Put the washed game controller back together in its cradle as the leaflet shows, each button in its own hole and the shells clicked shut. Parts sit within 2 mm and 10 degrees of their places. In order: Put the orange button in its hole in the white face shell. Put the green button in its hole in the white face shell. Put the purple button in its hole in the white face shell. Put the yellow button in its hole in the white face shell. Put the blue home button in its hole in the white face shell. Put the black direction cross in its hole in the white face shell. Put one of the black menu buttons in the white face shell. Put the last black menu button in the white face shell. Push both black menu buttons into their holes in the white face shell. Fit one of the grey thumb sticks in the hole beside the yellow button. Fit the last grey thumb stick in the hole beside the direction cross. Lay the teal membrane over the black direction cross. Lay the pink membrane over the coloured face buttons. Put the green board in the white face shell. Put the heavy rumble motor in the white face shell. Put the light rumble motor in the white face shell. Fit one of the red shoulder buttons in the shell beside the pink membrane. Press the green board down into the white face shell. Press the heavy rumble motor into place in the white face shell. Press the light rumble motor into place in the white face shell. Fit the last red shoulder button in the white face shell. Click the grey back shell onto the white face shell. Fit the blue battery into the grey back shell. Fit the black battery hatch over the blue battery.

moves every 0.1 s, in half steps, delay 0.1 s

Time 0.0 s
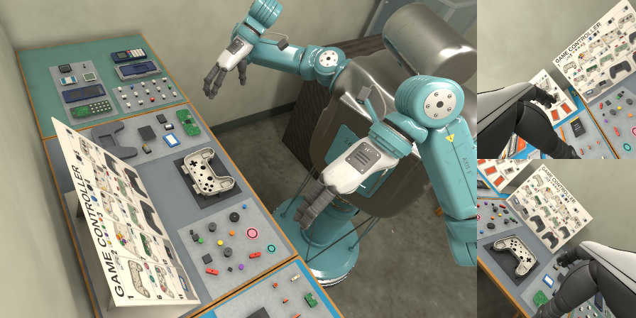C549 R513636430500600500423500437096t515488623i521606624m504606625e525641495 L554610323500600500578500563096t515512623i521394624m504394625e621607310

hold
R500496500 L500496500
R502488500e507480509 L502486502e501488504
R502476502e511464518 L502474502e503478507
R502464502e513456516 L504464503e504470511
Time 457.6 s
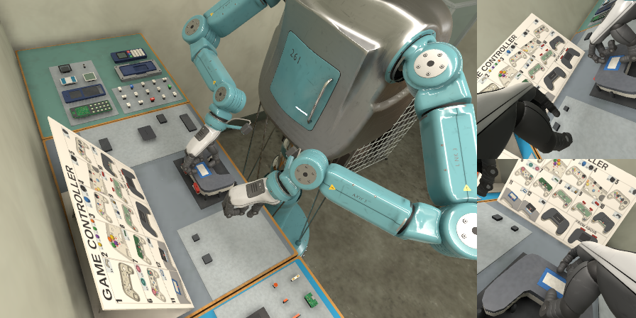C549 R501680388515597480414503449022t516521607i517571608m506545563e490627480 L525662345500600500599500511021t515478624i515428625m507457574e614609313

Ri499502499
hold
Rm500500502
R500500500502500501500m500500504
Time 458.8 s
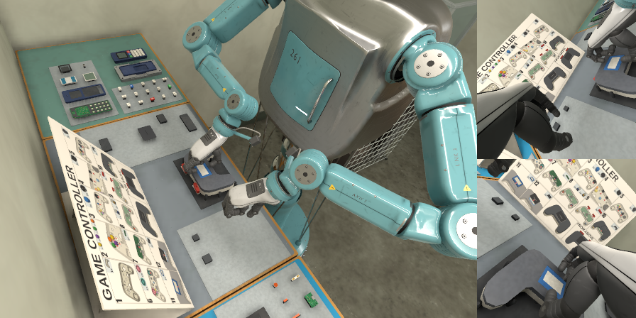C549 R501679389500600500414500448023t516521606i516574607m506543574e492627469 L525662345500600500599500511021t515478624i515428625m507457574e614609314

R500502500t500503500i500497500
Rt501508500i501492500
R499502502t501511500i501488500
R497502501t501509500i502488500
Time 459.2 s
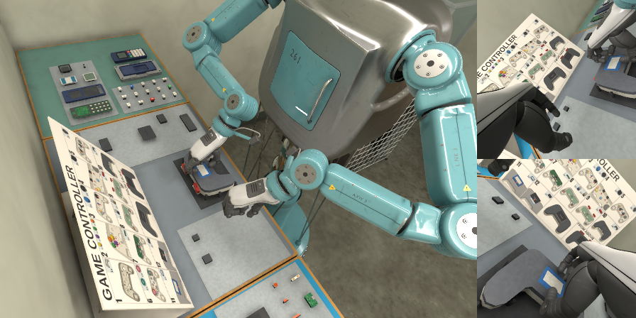C549 R501679389500600500414500448016t517525606i517568608m506543574e492627469 L525662345500600500599500511021t515478624i515428625m507457574e614609314

Ri501495500
R500502500t500504500i500495500
R500504500t500503500i500499500
R500508500t500497499i501495498
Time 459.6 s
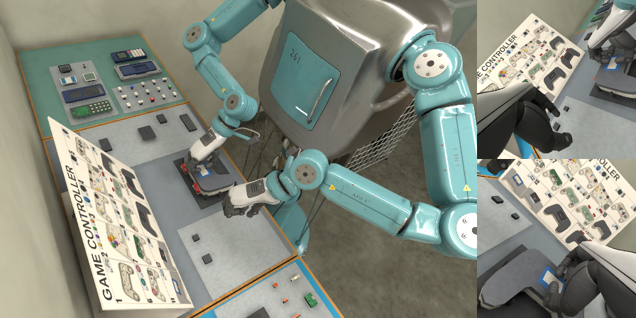C549 R501679389500600500414500448003t518534606i518559608m506543574e492627469 L525662345500600500599500511021t515478624i515428625m507457574e614609313

R500508500t500498500i500499500
R500506500t500501500
R502508501t500505498i500497498m500500499
R502510501t501510495i502491495m500500497
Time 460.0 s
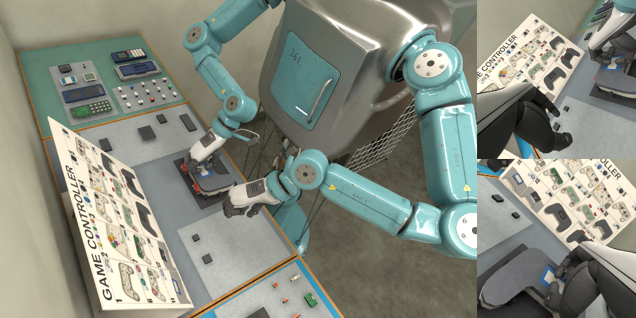C549 R501680389500600500414500448002t518534606i519557607m506543574e492627469 L525662345500600500599500511021t515478624i515428625m507457574e614609313

Rt501512494i502488494
Rt501507497i501493498m500500497
Rt499496503i498507505m500500503
Ri497509505
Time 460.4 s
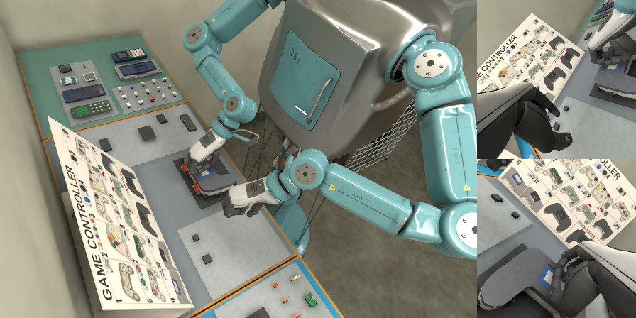C549 R501681389500600499414500448000t518540603i521551604m506543570e492628469 L525662345500600500599500511021t515478624i515428625m507457574e614609314

Rt500496503i498509505
Ri497508504
R495504504i497508504
R490492508i497507504e488490504
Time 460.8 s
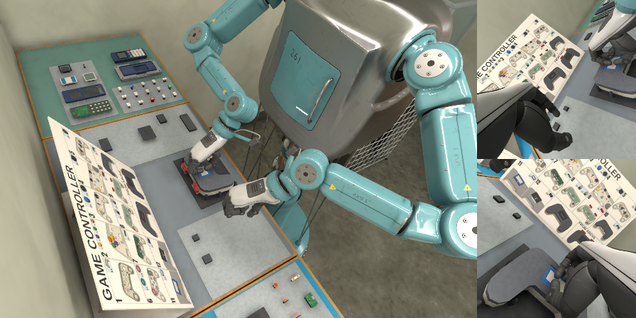C549 R501681389500600499415500448000t518537606i519556607m506543574e492628469 L525662345499600500599500511021t515478624i515428625m507457574e614609314

R481480516
R459476536
R436482555i500498499
R424494566i501496498e467468581
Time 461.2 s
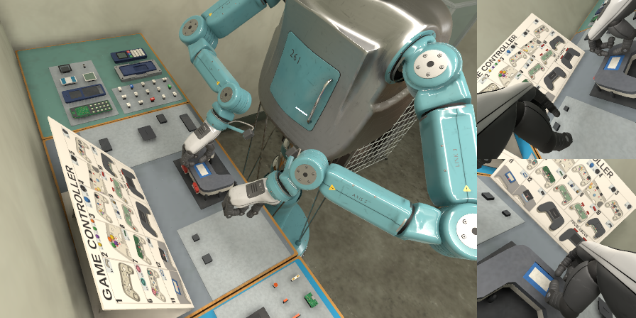C549 R495677394500600500414500448002t518536607i517563610m506544574e489625474 L525662345500600500599500511021t515478624i515428625m507457574e614609313

R420500570i501496498e471464586
R416500573e478462585
R414498572e485460582
R415498570e491460576
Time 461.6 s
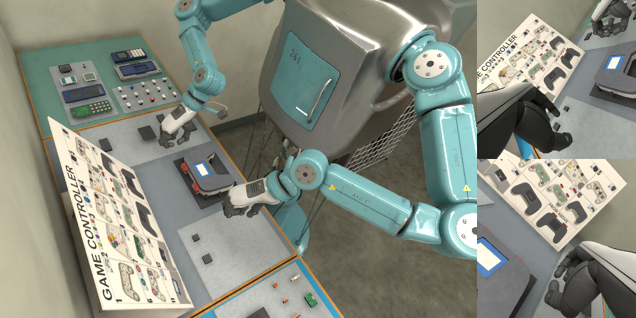C549 R477676410500600500414500448000t518536607i518559608m506543574e483618492 L525662345499600500599500511021t515478624i515428625m507457574e614609313

R417500567e495462570
R424502564e499466560
R430504561e502470550
R444510550e505478538
